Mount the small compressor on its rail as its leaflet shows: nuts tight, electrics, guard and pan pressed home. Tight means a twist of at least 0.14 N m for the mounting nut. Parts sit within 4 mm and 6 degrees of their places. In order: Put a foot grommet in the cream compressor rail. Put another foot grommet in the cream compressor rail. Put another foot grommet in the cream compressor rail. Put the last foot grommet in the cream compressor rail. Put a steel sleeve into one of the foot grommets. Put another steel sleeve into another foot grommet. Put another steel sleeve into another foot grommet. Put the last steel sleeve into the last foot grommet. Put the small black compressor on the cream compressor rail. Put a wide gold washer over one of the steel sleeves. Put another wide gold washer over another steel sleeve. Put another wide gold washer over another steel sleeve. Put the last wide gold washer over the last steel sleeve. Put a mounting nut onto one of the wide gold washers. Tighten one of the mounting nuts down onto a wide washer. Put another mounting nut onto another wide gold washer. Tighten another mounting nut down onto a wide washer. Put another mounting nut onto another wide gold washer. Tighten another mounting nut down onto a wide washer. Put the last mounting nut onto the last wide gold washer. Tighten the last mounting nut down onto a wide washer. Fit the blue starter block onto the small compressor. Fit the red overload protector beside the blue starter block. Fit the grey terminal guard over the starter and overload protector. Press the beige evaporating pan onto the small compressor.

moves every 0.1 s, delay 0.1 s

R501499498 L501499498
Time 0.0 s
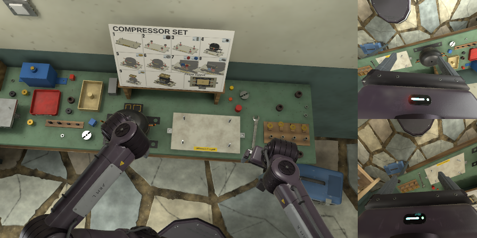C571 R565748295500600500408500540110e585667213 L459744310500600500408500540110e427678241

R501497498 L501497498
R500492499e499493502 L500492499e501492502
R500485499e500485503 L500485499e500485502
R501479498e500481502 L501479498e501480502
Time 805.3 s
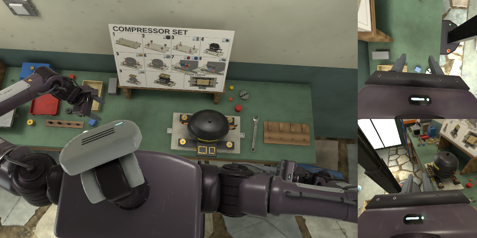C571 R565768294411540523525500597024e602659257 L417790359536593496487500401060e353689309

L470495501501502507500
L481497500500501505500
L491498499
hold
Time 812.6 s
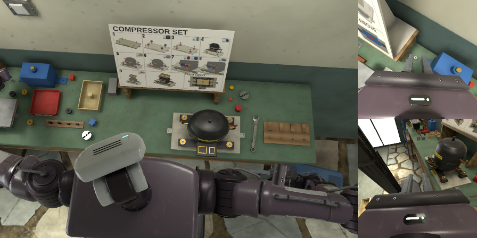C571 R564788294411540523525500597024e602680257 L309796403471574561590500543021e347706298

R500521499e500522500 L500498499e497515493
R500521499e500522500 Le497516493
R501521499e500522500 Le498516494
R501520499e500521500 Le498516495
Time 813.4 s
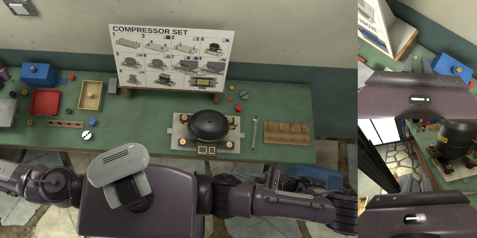C571 R564806294411540523525500597024e602696257 L309795403471574561590500543021e345719292

R501514499e500515500 Le499513498
R500513499e500513500 Le500511498
R500511499e501512500 Le500509499
R500509499e501510500 L500500499e500508500
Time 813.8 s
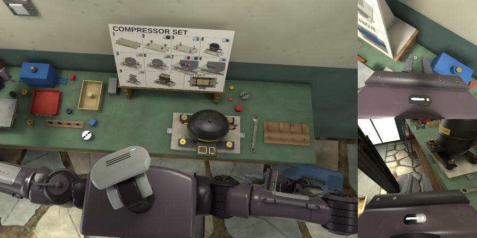C571 R564813294411540523525500597024e602704257 L309795404471574561590500543021e345725290

R500508499e500508501 Le500506500
R500506499e500506501
hold
hold
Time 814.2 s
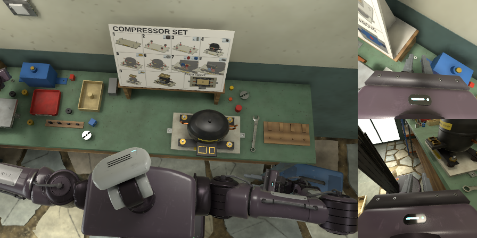C571 R565815294411540523525500597024e602706257 L309796404471574561590500543021e345727290

hold
L500502500
L499504502
L497508504500499500500
L496513506500498500500
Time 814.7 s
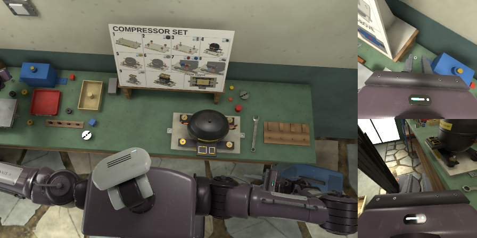C571 R565815294411540523525500597024e602706257 L308798405471574560590500543021e345727292

L495517508499498500500
L494520509
L495522509500499500500
L495521508500499500500
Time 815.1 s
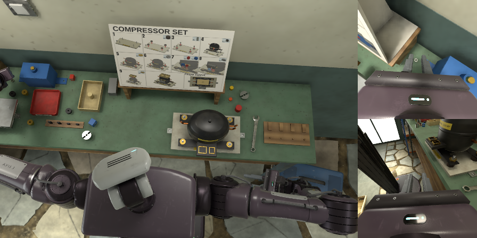C571 R564815294411540523525500597024e602706257 L306807409470575559589500545021e348730300

L496518506500499500500
L498515503
L499510502
L499505501
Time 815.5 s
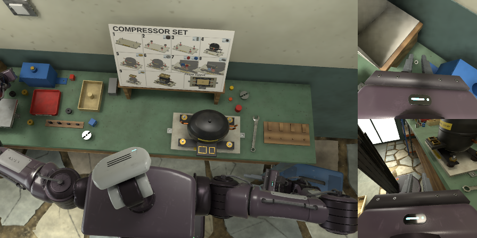C571 R564815294411540523525500597024e602706257 L304814412470575558589500546021e350733305

L500502500
hold
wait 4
L501498499
hold
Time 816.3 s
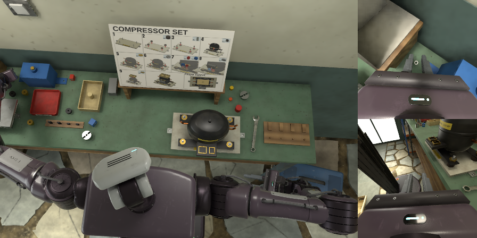C571 R565815294411540523525500597024e602706257 L304815412469575558589500546021e350733306

hold
hold
L500501499
L500503499
L500506498
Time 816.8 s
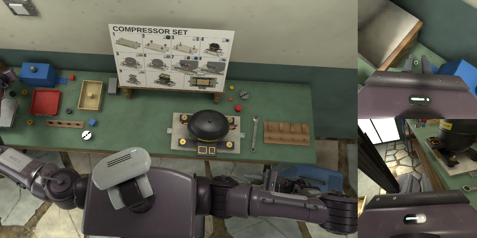C571 R565815294411540523525500597024e602706257 L304815412469575558589500546021e351734306

L500508498
L500509499
L500510499
L500510498
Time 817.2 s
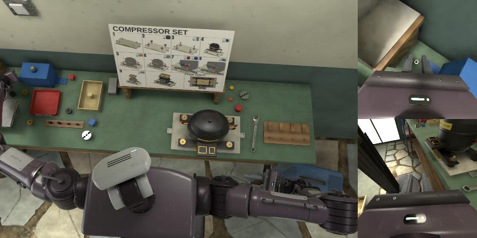C571 R564815294411540523525500597024e602706257 L304819412470575559589500546021e351736307

L501510499
L501509499
L501508499
L500506499
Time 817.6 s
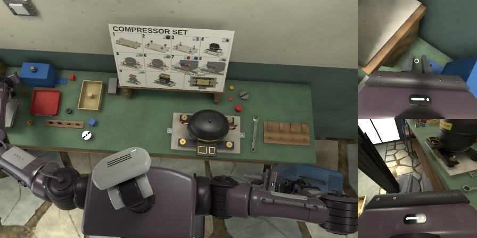C571 R564815294411540523525500597024e602706257 L304824412470575558589500546021e353738309

L500505499
L500504499
L500503499
L500502499
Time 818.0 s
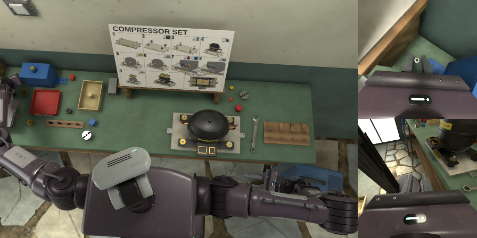C571 R564815294411540523525500597024e602706257 L304827412470575558589500546021e353739310

hold
L501500499
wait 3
L500501499
hold
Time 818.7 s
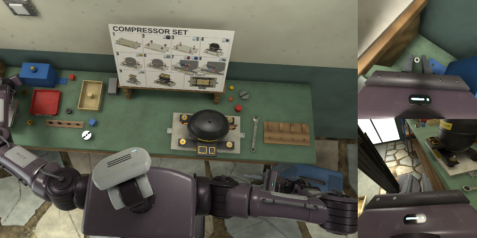C571 R565815294411540523525500597024e602706257 L304827412469575559589500546021e354739310

hold
L500502499
L500502499499500500497
hold
hold
